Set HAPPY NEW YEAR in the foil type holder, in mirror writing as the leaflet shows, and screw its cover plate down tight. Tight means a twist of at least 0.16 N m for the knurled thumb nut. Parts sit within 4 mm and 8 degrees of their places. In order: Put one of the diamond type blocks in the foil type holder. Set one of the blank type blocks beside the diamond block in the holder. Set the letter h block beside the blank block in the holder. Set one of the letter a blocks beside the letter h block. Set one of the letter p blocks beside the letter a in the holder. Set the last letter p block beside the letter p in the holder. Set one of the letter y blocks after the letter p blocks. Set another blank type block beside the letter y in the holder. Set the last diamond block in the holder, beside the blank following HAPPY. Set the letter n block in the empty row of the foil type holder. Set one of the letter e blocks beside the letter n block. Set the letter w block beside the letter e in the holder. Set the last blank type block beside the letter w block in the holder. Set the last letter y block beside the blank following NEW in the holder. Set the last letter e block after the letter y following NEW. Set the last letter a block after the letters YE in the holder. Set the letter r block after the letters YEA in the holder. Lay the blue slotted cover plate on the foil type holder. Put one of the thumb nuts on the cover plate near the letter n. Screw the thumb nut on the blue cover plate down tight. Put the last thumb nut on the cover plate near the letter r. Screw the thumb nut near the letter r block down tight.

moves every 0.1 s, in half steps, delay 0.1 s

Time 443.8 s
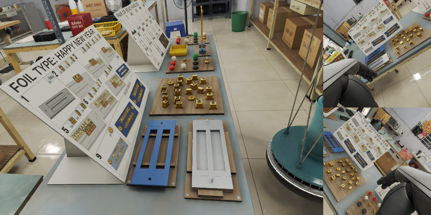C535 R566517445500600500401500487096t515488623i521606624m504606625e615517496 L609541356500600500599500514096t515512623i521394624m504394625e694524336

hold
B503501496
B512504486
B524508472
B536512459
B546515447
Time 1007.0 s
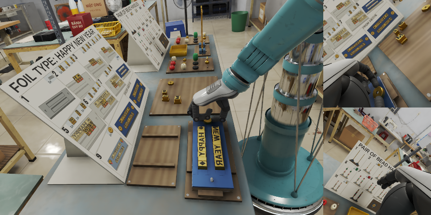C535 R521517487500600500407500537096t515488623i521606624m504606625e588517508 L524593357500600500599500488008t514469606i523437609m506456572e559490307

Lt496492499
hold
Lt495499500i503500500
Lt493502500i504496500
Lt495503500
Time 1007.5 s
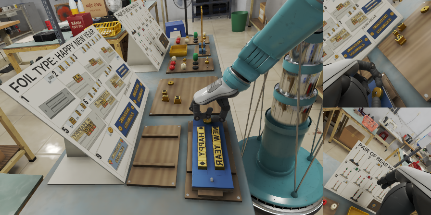C535 R521517487500600500407500537096t515488623i521606624m504606625e588517508 L524593358500600501599500488004t509467606i528440609m506456572e559490307

Lt502504500i498495500
Lt509504500i491495500
L500498500t513504500i487495500
Lt511502499i490498499
Lt507499499i495502499
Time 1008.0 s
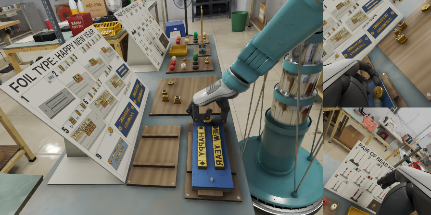C535 R521517487500600500407500537096t515488623i521606624m504606625e588517508 L524593357500600500599500488013t513472606i523432609m506456572e559490307

Lt502496499i499506499
Lt500493499i500508499
Lt499494500i501507499
Lt498495499
L500502500t497495499i502505498
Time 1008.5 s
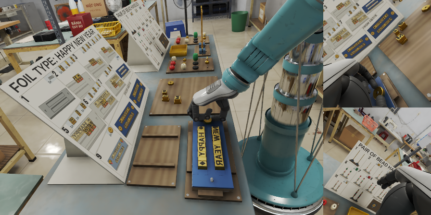C535 R521517487500600500407500537096t515488623i521606624m504606625e588517508 L524593357500600500599500488010t519470606i518436609m506456572e559490307

Lt496495498i504506497
Lt495494498i505506497
Lt494493498i505507497
Lt493493498i503507498
Lt494492498i502507498
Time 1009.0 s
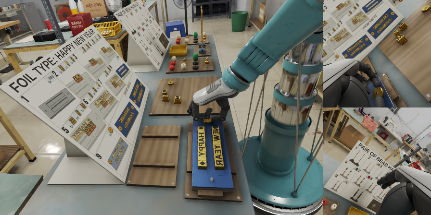C535 R521517487500600500407500537096t515488623i521606624m504606625e588517508 L524593358500600500599500489008t514469606i525437608m506456572e559490307

Li501507498
Lt495498500i503501500
Lt494501500i504498500
Lt494502500i503496500
L498500499t499503500i500495500
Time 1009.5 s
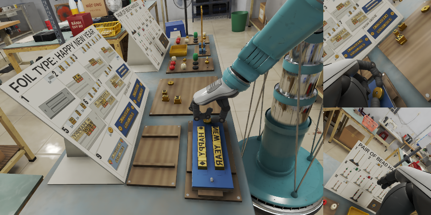C535 R521517487500600500407500537096t515488623i521606624m504606625e588517508 L524593357500600500599500489005t507467606i529440608m506456572e559490307

Lt507504500i494494500
Lt513504500i489495500
Lt513503500i488497500
Lt508500500i493501500
Lt503497499i497505499
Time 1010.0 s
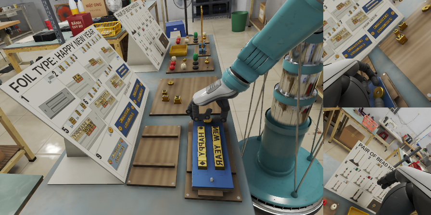C535 R521517487500600500407500537096t515488623i521606624m504606625e588517508 L523593357500600500599500488014t518473606i519432608m506456572e559490307

Lt500494499i500508499
Lt499494499i501507499
hold
Lt498495499i502505498
Lt497495498i503505498
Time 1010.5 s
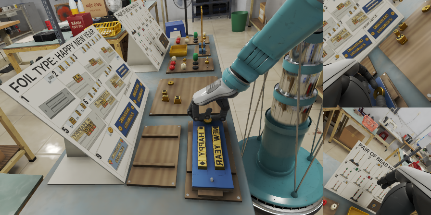C535 R521517487500600500407500537096t515488623i521606624m504606625e588517508 L524592357500600500599500488009t518470607i518436609m506456572e559490307

Lt495494498i504506498
Lt494494498i505506498
Lt493493498i504507498
Lt494492498i503507498
Lt496492498i502507498
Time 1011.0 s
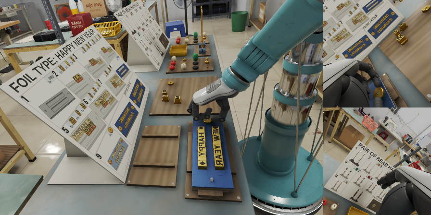C535 R521517487500600500407500537096t515488623i521606624m504606625e588517508 L524592357500600500599500489007t511469607i526438608m506456572e559490307

Lt495497500i503502500
Lt495500500i503499500
Lt494502500i503496500
Lt498503500i502496500
Lt504504500i496495500
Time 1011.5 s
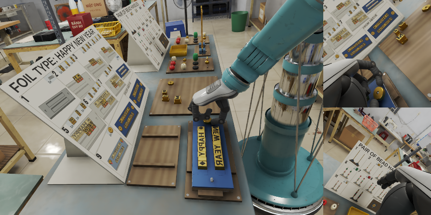C535 R521517487500600500407500537096t515488623i521606624m504606625e588517508 L523593357500600500599500488007t504468607i531437608m506456572e559490307

Lt511504500i490495500
Lt514503500i488496500
hold
Lt505498499i496503499
Lt501495499i499507499
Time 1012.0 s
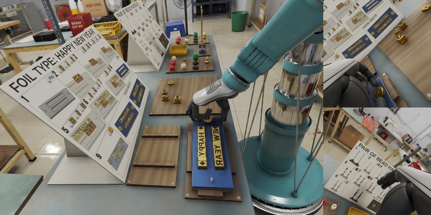C535 R521517487500600500407500537096t515488623i521606624m504606625e588517508 L524593357500600500599500488014t518473607i518432608m506456572e559490307

Lt500493498i500508498
Lt499495499i501506499
Lt498495499
Lt497495498i502505498
Lt496495498i504506498
Lt495494498i505506498
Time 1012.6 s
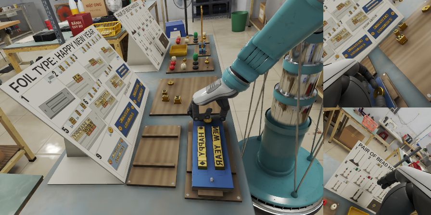C535 R521517487500600500407500537096t515488623i521606624m504606625e588517508 L524592357500600500599500488009t517470606i519436608m506456572e559490307

Lt494493498i505507498
Lt494492498i504507498
Lt495492498i502507498
Li501507498
Lt498495499i500504499
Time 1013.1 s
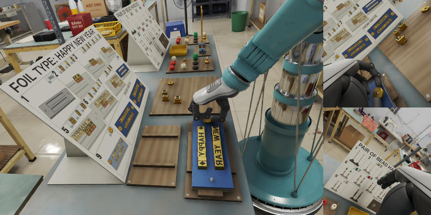C535 R521517487500600500407500537096t515488623i521606624m504606625e588517508 L524592358500600501599500488005t510468607i528440608m506456572e559490307

Lt496498499i502500499
Lt494502500i503496500
Lt495503500
Lt501504500i498494500
Lt508504500i492494500
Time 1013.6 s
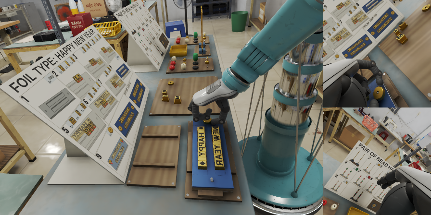C535 R521517487500600500407500537096t515488623i521606624m504606625e588517508 L523593357500600500599500488008t504469606i531437608m506456572e559490307

Lt512504500i489495500
Lt499500500i501500500
Lt500501500i499500500m500500501
Lt504503500i495499500m500501503
hold
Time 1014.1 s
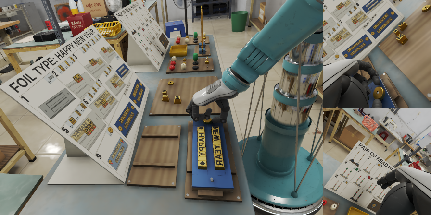C535 R521517487500600500407500537096t515488623i521606624m504606625e588517508 L524593357500600500599500488014t512473606i522432608m506456573e559490307

Lt505496500i495504499
Lt502495500i498505500
Li500505500
Lt501499500i501505500
Lt501499499i501504498m500500499
Lm500500498
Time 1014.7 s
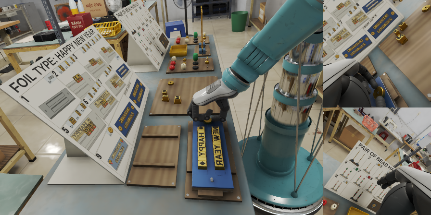C535 R521517487500600500407500537096t515488623i521606624m504606625e588517508 L523593357500600500599500488010t517471606i518436608m506457574e559490307

Lt500497498i500504498
Lm500500498
Lt500497499
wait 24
L500500500500504500500
L500500500500508500500
L500502500500508500500
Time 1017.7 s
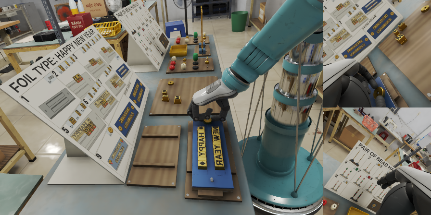C535 R521517487500600500407500537096t515488623i521606624m504606625e588517508 L523593357500600500599500486009t518470606i518436608m506457572e559489307

L500502500500508500500
L500502500500508500500
L500502500500508500500
L500502500500508500500
L500502500500508500500
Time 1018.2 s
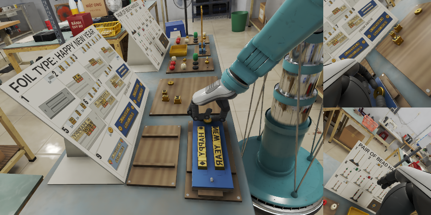C535 R521517487500600500407500537096t515488623i521606624m504606625e588517508 L523593357500600500598500479009t518470606i518436608m506457572e559489307

L500502500500508500500t499496499i501506498m500500499
L500500500500508500500
L500502500500508500500t499495498i501507497m500500498
L500502500500508500500
L500502500500508500500t499493497i501509496
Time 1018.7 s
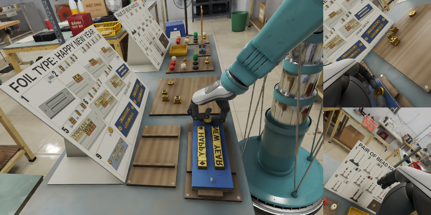C535 R521517487500600500407500537096t515488623i521606624m504606625e588517508 L523593357500600500596500472009t519470606i518436608m507457570e559488306

L500502500500508500500
L500502500500508500500
L502502501500506500500t499491496i502510495m500499499
L502502501500504500500
L502502501500504500500t498490496i502511495
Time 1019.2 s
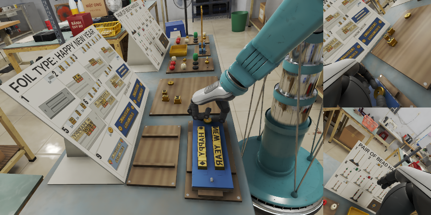C535 R521517487500600500407500537096t515488623i521606624m504606625e588517508 L523593357500600500594500467009t519470606i518436608m507456569e559487306

L499502502500504500500
L499502502500504500500t499489495i503512494m500500499
hold
L502502501500504500500t499488495i503513493
hold
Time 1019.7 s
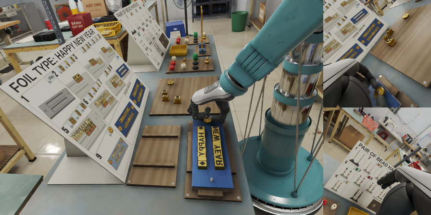C535 R521517487500600500407500537096t515488623i521606624m504606625e588517508 L523593357500600500594500465009t519470606i519437608m507456568e559487306

L500502503500504500500t498487494i501514492m500500499
hold
L502502501500504500500t499486494i502515492
L500502500t500485493i503516491m500500499
L500502500500504500500
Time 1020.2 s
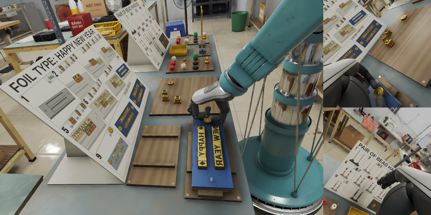C535 R521517487500600500407500537096t515488623i521606624m504606625e588517508 L523592357500600500592500462009t518470606i517436608m507456567e559486306

Lt500484492i503517490
hold
L500502500500504500500
Lt500482491i504518489m500500499
L500502500500504500500
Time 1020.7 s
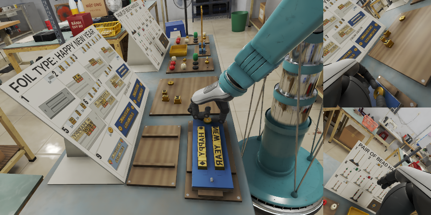C535 R521517487500600500407500537096t515488623i521606624m504606625e588517508 L523592357500600500592500460009t518470606i518436608m507456566e559486306

L500502500500506500500i504519488
L500502500500508500500t500481490i504520488m500500499
L500502500500508500500
L500502500500506500500t500480489i504521487
hold
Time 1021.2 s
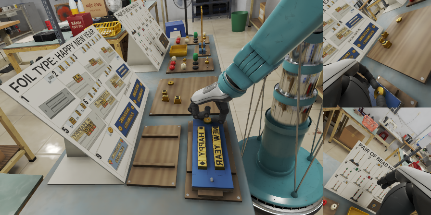C535 R521517487500600500407500537096t515488623i521606624m504606625e588517508 L523592357501600500589500455009t519470606i518437608m507456565e559486306

L502502501500504500500
Lt500478488i504522486m500499499
L500502500500504500500
Lt500477487i505523485
L500502500499504502500
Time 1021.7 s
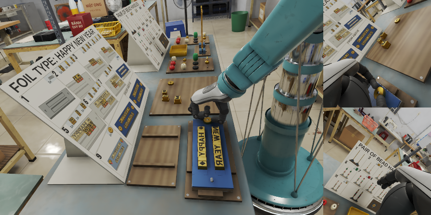C535 R521517487500600500407500537096t515488623i521606624m504606625e588517508 L523592357501600500588500453010t519470607i518437608m507455564e559485306

hold
L500502500500504500500
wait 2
Lt500479488i505522486m500500499
Lt500490496i502511495
Lt500501500i500500501m500500501
Li500499500m500500501
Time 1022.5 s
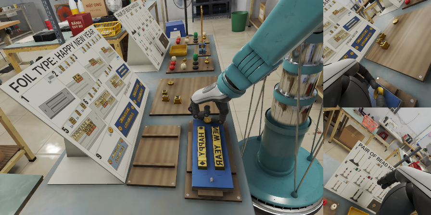C535 R521517487500600500407500537096t515488623i521606624m504606625e588517508 L523592357500600500587500451010t519470607i518437608m507455563e559485306

Lt500502500i500498500
Lt500503500i500497500
Lt499504500i499496500
Lt499509500i499490499m500501504
Lt498508500i499491499m500500506
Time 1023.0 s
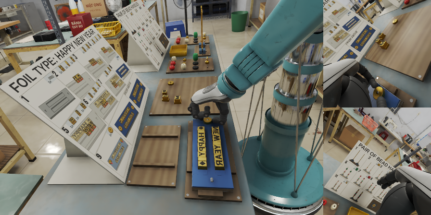C535 R521517487500600500407500537096t515488623i521606624m504606625e588517508 L523593357501600500587500451016t518474607i517432609m507455564e559486306

Lm500500506
Li500499500m500500505
Lm500501504
Lm500501503
hold
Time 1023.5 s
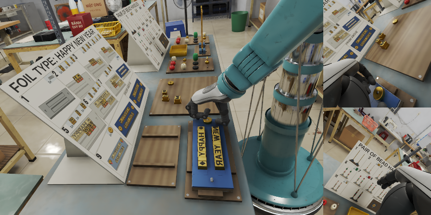C535 R521517487500600500407500537096t515488623i521606624m504606625e588517508 L523593357500600500587500451026t517481606i516425608m507456573e559486306

hold
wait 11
L500500500500486500500
L503500500500472500500
L503500500500466500500
L501502498500466500500
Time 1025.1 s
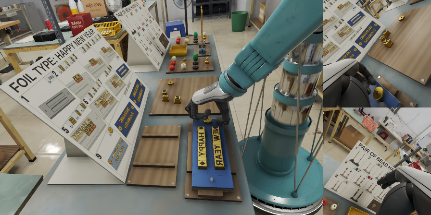C535 R521517487500600500407500537096t515488623i521606624m504606625e588517508 L523593357500600500593500463026t516481606i516425608m507457574e559486306

L500502500500466500500
L500500500500466500500
L502500501500468500500
L502500501500468500500
L500500500500466500500
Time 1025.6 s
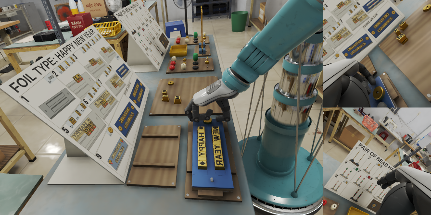C535 R521517487500600500407500537096t515488623i521606624m504606625e588517508 L524593357500600501600500496026t516481606i516425608m507457574e560491307

L500500500499466502500
L502500501497468500500
L502500501498470499500
L500500500500480500500
hold
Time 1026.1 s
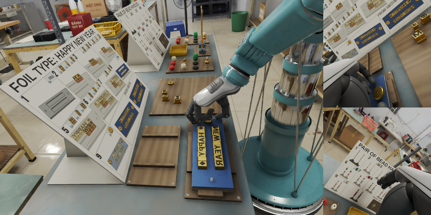C535 R521517487500600500407500537096t515488623i521606624m504606625e588517508 L524593357500600500597500523026t516481606i516425608m507457574e561496310

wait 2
Lt500495500i500505500
hold
Li500505500
Li500505500
Li501505500
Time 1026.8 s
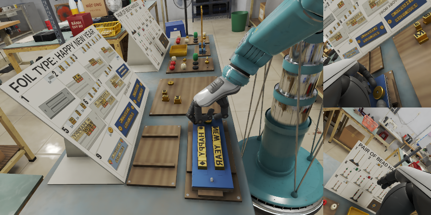C535 R521517487500600500407500537096t515488623i521606624m504606625e588517508 L524593357500600500597500523018t516477607i517431608m507457574e561496310

Lt501497500i501505500
Lt501497500i501505500
Lt501496500i500500499
Lt500496500
Lt500496500
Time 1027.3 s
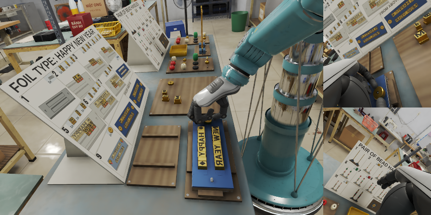C535 R521517487500600500407500537096t515488623i521606624m504606625e588517508 L524593357500600500597500523013t517473607i518436608m507457574e561496310

Lt500496500
Lt500497500i500500501
Lt500498498i500503499
Lm500500499
Lt500498499i500504499m500500498
hold
hold
Lt501497499m500500499
Li501504499
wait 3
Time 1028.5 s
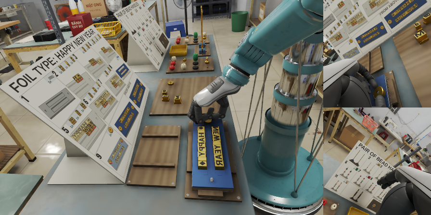C535 R521517487500600500407500537096t515488623i521606624m504606625e588517508 L524593357500600500597500523009t517470606i518436608m507456571e561496310

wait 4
Lt500495498i500505498m500500499
hold
hold
Lt501493497i501507497m500500499
hold
hold
Lt501492497i502508497m500500499
hold
L500500500t501490496i502509496
hold
Lt501489495i501511495m500500499
hold
hold
Lt501488494i502512494m500500499
hold
Lt502486494i503513494
hold
Lt502485493i503514493m500500499
L499502502500502500500
L499502502500504500500t501484492i502515492
L499502502500508500500
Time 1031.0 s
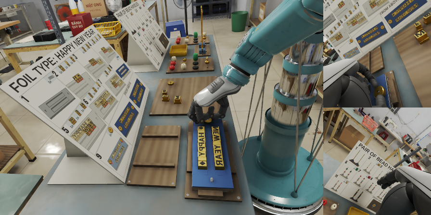C535 R521517487500600500407500537096t515488623i521606624m504606625e588517508 L524593357500600500597500523008t518469607i519435608m507456567e561496309

L499502502500508500500t501483491i502516491m500499499
L499502502500508500500
L498502503500510500500t500482491i501517490
L498502503500510500500
Lt501481490i502518490m500500499
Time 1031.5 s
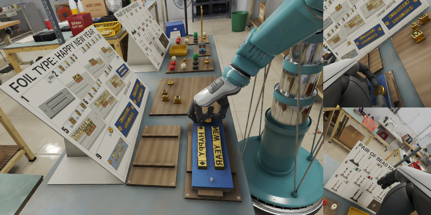C535 R521517487500600500407500537096t515488623i521606624m504606625e588517508 L524593357500600500599500515009t518469607i517435608m507455566e561495309

L498500499500504500500
Lt502480489i504519489
hold
L499502502500504500500t501479488i503520488m500500499
hold
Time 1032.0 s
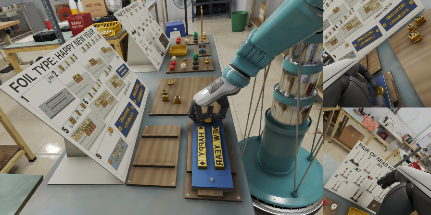C535 R521517487500600500407500537096t515488623i521606624m504606625e588517508 L524593357500600500599500513009t518469607i517436608m507455565e561494309

L500500500500504500500
L499502502t501478487i503521487
L499502502500504500500
L499502502500506500500t501477486i503522486m500500499
L499502502500510500500
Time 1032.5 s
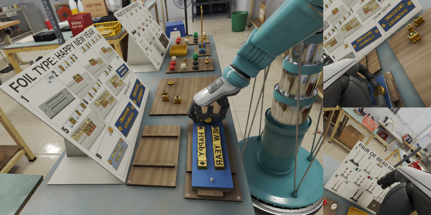C535 R521517487500600500407500537096t515488623i521606624m504606625e588517508 L524593357500600500599500511009t519469607i519436608m507455564e561494308

L499502502500510500500
L499502502500510500500
L499502502500508500500
L499502502500508500500
hold
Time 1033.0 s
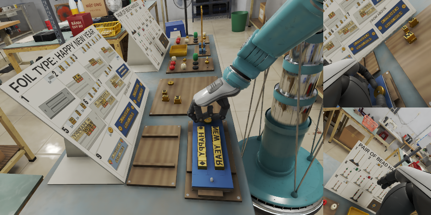C535 R521517487500600500407500537096t515488623i521606624m504606625e588517508 L524593357500600500600500503009t519469607i518435608m507455563e560492308

L499502502500506500500
hold
L499502502500504500500
L499502502500504500500
L499502502500504500500
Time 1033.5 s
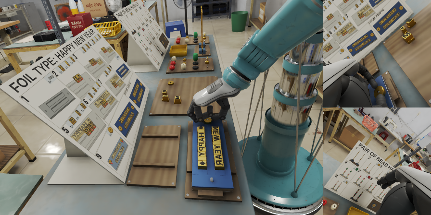C535 R521517487500600500407500537096t515488623i521606624m504606625e588517508 L524593357500600500600500500009t520469607i518436608m507455563e560492307

L499502502500504500500
L499502502500504500500
L499502502500504500500
L499502502500504500500
L499502502500504500500
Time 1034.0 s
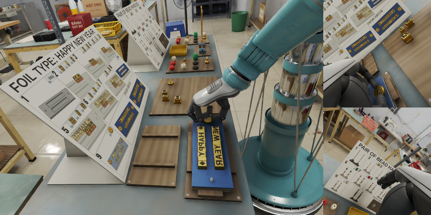C535 R521517487500600500407500537096t515488623i521606624m504606625e588517508 L524593357500600501600500498009t520469607i518436608m507455563e560492307

L499502502500506500500
hold
L499502502500504500500
L499502502500504500500
hold
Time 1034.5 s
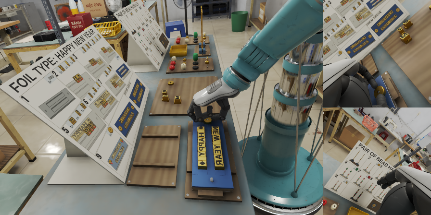C535 R521517487500600500407500537096t515488623i521606624m504606625e588517508 L524593357500600501600500495009t520469607i518436608m507455563e560491307

L499502502500504500500
L499502502500506500500
L499502502500508500500
L499502502500510500500
L499502502500510500500
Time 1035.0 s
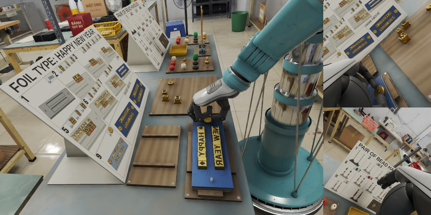C535 R521517487500600500407500537096t515488623i521606624m504606625e588517508 L524593357500600501600500491009t520469607i518436608m507455563e560490307

L500502503500510500500
L500502503500510500500
L500502503500508500500
hold
Lt498477486i505523485
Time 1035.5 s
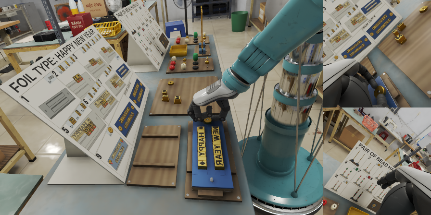C535 R521517487500600500407500537096t515488623i521606624m504606625e588517508 L524593357500600501599500485009t521469607i518436608m507455563e560489307

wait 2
Lt498488494i502513494
Lt501500500i500501500
Lt500501500i500499500
L500502503t500502500i500498500
Lt500503500i500497500
Lt500503500i500497500
